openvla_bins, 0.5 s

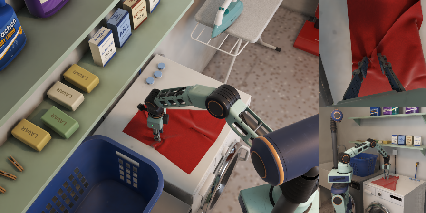R -4 125 1843, 5 55 84, 27 -81 51, 33. Camera 2478, -4 -55 -83

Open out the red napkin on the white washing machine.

127 120 116 128 128 128 61
